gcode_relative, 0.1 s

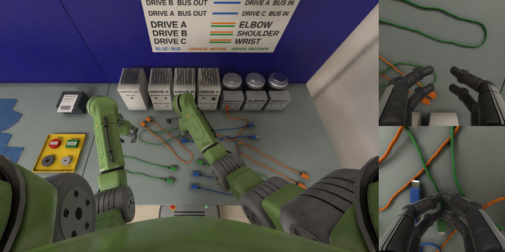R 485 15 860, 0 -3 -100, 100 10 0, 0, tips 18 -3 146, 18 6 147, -18 4 145, -18 -6 146. L 411 288 945, 2 0 -100, 0 100 0, 28, tips 18 22 147, 18 -22 147, -18 -22 147, -18 22 147. Base. Head 0 62. Camera 98 1 1649, 47 0 -88, 0 -100 0

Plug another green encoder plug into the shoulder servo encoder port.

T1 G91 G1 X0.0 Y0.1 Z-1.3
T2 G91 G1 X0.0 Y0.0 Z0.0 A0.0 B0.0 C0.0 S28.1
